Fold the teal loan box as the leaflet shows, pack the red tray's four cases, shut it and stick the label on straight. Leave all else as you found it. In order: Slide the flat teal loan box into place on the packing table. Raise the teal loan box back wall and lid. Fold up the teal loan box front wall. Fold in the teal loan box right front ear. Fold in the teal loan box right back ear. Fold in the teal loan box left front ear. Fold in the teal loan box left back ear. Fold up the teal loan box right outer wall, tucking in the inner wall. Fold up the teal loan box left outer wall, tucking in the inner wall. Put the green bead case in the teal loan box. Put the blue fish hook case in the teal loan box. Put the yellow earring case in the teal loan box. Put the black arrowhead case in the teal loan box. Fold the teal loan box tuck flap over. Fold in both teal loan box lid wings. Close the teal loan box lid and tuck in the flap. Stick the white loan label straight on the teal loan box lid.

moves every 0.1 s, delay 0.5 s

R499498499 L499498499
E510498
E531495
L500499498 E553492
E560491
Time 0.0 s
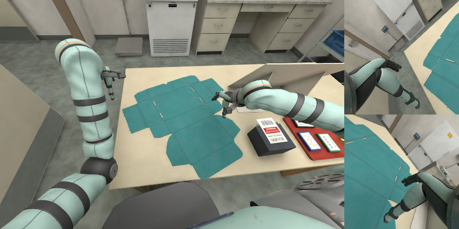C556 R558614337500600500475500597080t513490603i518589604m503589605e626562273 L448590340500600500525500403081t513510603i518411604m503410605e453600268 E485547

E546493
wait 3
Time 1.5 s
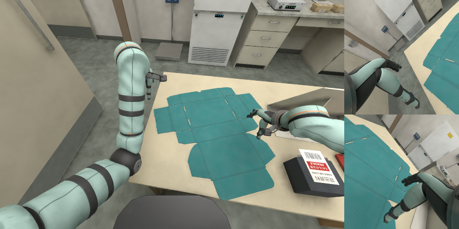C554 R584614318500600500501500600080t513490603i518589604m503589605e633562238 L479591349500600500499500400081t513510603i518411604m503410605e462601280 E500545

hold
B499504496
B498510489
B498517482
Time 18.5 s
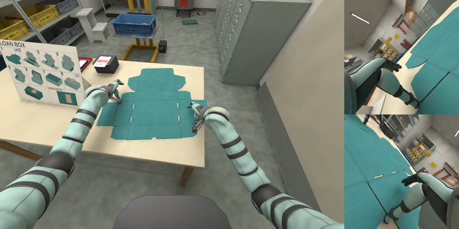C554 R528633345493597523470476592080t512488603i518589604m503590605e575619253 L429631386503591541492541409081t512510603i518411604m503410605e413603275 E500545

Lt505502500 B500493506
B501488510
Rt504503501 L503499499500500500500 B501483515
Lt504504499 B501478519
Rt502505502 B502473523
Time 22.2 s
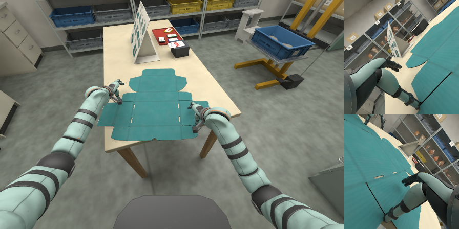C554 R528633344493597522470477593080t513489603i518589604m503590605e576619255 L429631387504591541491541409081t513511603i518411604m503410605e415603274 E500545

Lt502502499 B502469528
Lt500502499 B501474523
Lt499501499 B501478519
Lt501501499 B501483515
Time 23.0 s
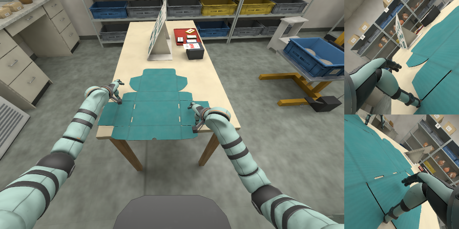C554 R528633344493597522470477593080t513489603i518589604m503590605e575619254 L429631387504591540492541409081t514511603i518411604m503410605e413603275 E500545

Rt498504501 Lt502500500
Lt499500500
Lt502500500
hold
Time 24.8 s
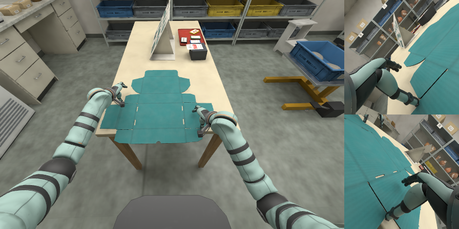C554 R536634337495598519473480594080t511493604i518589604m503590605e579621245 L437632378504594535489535407081t513509603i518411604m503410605e415608270 E500545

R503498497t503503501 L502496498t500501500
R503492498499501499500t503502500 L496483503499499499500t503501500
R503486496t503501500 L491473505498497497500t503500500
R502483495t500497500 L490475502494495492500t499499501
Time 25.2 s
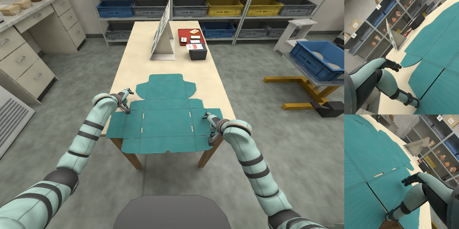C554 R546634328496599516478483596080t512492603i518589604m503590605e583621236 L446632368505595530484530406081t513510602i518411604m503410605e416612264 E500545

R499483494t498496500 L491480498490494488500i500501500m500501500
R489488494499500500500t498496500 L491485497489494487500
R480492494498500500500 L491487497489494487500t501499501
R477495494498499499500 L492488497489494487500
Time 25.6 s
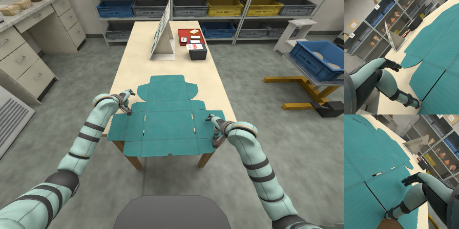C554 R548632326497599515479485597080t514495604i518589604m503590605e584621236 L446628367506596529485529406081t514511602i518411604m503410605e415611266 E500545

R476496494498499499500 L492488497489494487500t500499500m500501500
R475496494498499500500 L493489498489494487500
R476496494498499500500e484501508 L493489499490494486500t499499500i500501501m500501500
R476497493498498499500e491499512 L494490500491494485500m500501500
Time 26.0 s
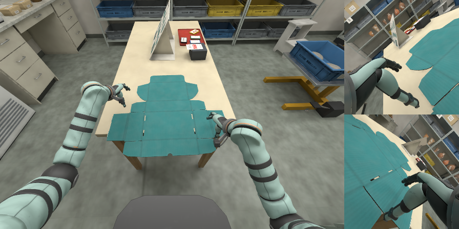C554 R544627324497599514479486597080t513490603i518589604m503590605e580622238 L442621367521597516498517401081t512509603i518412604m503411605e415607271 E500545

R475497493498498499500e496497515 L495492501492494485500i500502501m500501500
R476497494498499500500e497496516 L495493502494494485500m500501500
R476496494498499500500e497496516 L496493503495494484500m500501500
R476497494498499500500e495495517 L497495504495494484500m500501500
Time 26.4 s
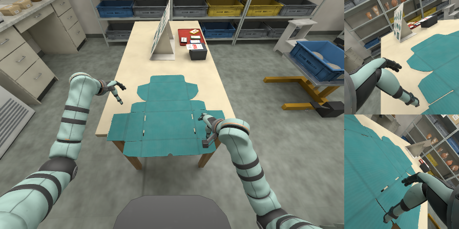C554 R534625321498599511478489597080t513489603i518589604m503590605e572623241 L439616366540592502509499400081t513508604i518412604m503412605e414604274 E500545

R476497494498499500500e494495517 L498495505496494484500t500499501i500501500m500501500
R476496494498498500500e493495517 L499496506497494483500m500501500
R476496494498498500500e493494517 L500497507498494483500i500501500m500502500
R476496494498499500500e492493518 L500497508499493483500m500501500
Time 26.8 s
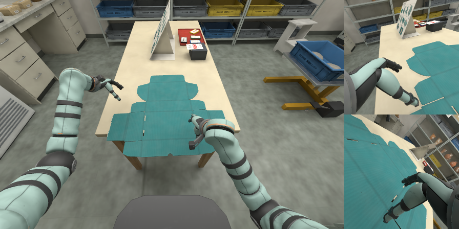C554 R523625319499600508476492597080t513489603i518589604m503590605e571622248 L438613367561580497516484403081t512508604i518414605m503413605e414602277 E500545

R476498494498499500500e492493518 L500497508499493483500t500499500m500501500
R476500496498499500500e492492518 L501498508499494483500
R477503499498499500500e494491519 L501499508499494483500t500498500i500501500
R479507502e499489520 L501498508499493483500m500501500
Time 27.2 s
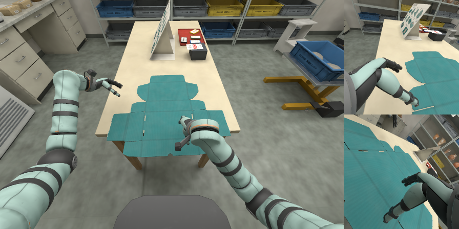C554 R512624316500600505474495596080t513489603i518589604m503590605e568620255 L437611370579561498519473405080t512507604i518415605m503414605e416601278 E500545

R482511505e502488521 L502498508499493484500t500498500
R484514508500499501500e504487521 L502498508499494484500t500499500i500501500m500502500
R488513508e503488518 L502498507500495485500m500501500
R494506504e502493510 L501499504500497492500
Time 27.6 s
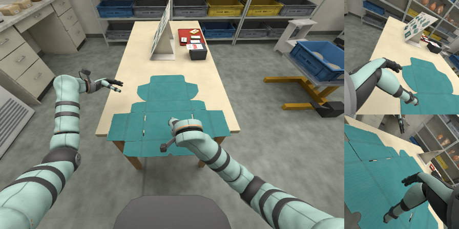C554 R500624315500600502473498596080t513489603i518589604m503590605e564616263 L438610374593538505519466408078t512506604i518416605m504415605e418601279 E500545

Re501497504 L501498500t500501500
L501497498500499500500
hold
hold
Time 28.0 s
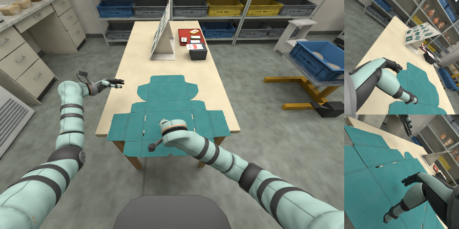C554 R492630318501600501472499596080t513489603i518589604m503590605e565611271 L438609378598513514518459411075t512504604i518417605m504417605e422601280 E500545

R501505501501499500500 L499498499500499500500
R501511502502499501500 L497498499
R501508500506499501500 L498498498500499500500
R501503497509499501500
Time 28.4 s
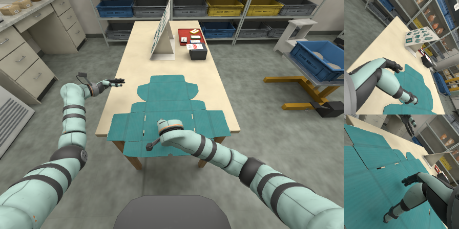C554 R491631318500600501472499596080t513489603i518589604m503590605e565611272 L438609379598509516518458411075t512505604i518417606m504417605e422602280 E500545

R501502496510500501500
R501503497510500501500 L501498499
R501502497511500501500
R501502497511500501500
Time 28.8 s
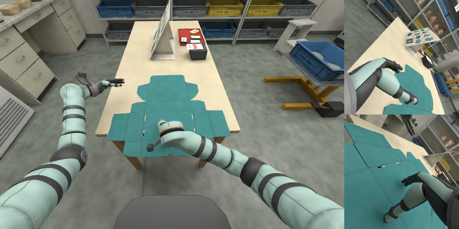C554 R491634319499600504471496596080t513489603i518589604m503590605e567611271 L437609379598508517519458411075t512505604i518417606m504417605e422602280 E500545

R501502497510500501500
R501502498511500501500
R501502498513500501500e507499499
R501503497515500501500
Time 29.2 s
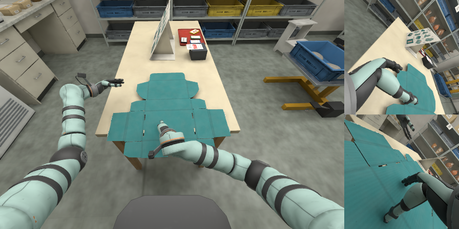C554 R491636319498598519470482594080t513489603i518589604m503590605e570612269 L437609379598508518519458412075t512505604i518417606m504417605e422602280 E500545

R501503497514500501500
R501502498512500501500 L504498499t500499500
R501501499507500501500 L518498501t500494501i500503500m500502500
L532499503t500498500i500502500
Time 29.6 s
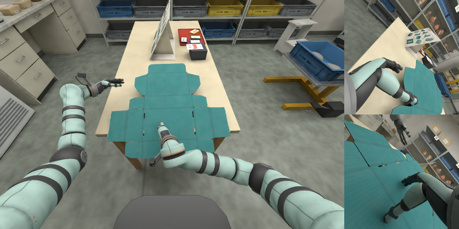C554 R491637319497594535471466589080t513489603i518589604m503590605e573612267 L437609379598508518519458412075t512505604i518417606m504417605e422602280 E500545

R501499499 L538499504t500493501i500504501m500503500
L539499504t501483501i500510501m500506500
L539499504t500499500i500501500m500501500e514502502
R501499500500500500500 L536498503501500501500t500491500i500506500m500504500e507501501
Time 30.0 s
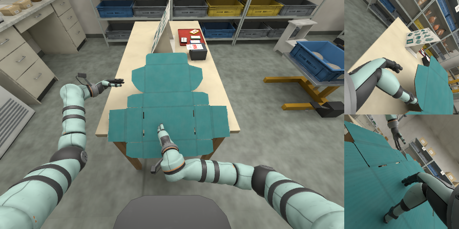C554 R491638318497585552471450581080t513489603i518589604m503590605e574613266 L439609379598508518520458412075t512504604i518418606m504417605e423603280 E500545

R501498500496500500500 L522499499502500501500t500507499i500496499m500501500e503502498
R500497501491500499500 L507500494504500500500t500499500i500501500m500503500e501504495
R500496501490500499500 L501500492505500500500t501488499i500508500m500507500e499505494
R500496501490500499500 L500499492505501501500t501480498i500514500m500509500e497505494
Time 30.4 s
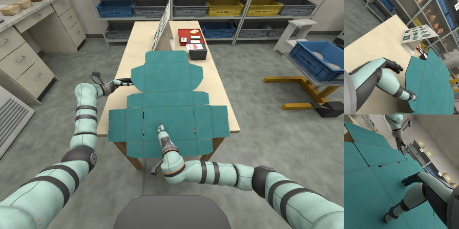C554 R491638318496585552471449581080t513489603i518589604m503590605e574613266 L455609381598509518520458412056t513492606i518426607m504422605e430605280 E500545

R500496501489500499500 L500495491504501501500t502474495i500517499m500510499e497505494
R500497501489500499500 L501490490505501501500t499511499i500494499m500498500
R500498502489500499500 L501489489505502501500t499520501i500486499m500494500
R500499502488500499500e494497507 L500488489505502500500t499511501i500495499m500503500
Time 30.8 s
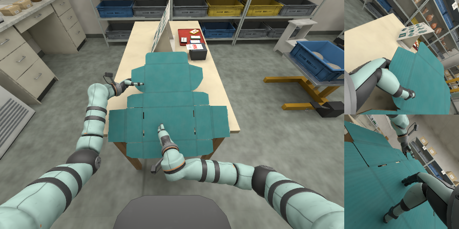C554 R491638318497590544471457585080t513489603i518589604m503590605e573613267 L463610381598509518520462410057t513494605i518425606m504424605e431607277 E500545

R501500502488500499500 L500489489505502501500t500505500i501497499m500501500
R501501503489500498500 L500490489504502501500t500503500i501497499m500499500
R500502503488500498500m501499502 L500490488504502500500
R500504503487501499500 L501490487505502501500t500501500i500502500m500500501
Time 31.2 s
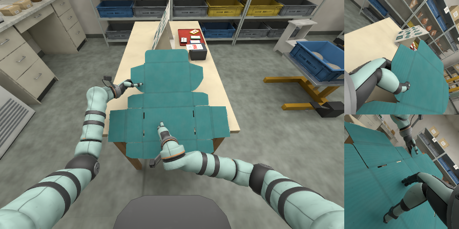C554 R491636319498595530471471591080t513489603i518589604m503590605e571613268 L463608377598509517519469407037t513481604i517433606m504430605e430609274 E500545

R501507504486501498500 L501489484506502501500i500505501m500501500
R501509504485500498500 L501488478508503501500t500498500i500503501m500503500
R501509502488500498500m501500503 L503488468510503502500t500495500i500505501m500502500e492512476
L507491459511503503500t501485498i500512500m500505499e488514467
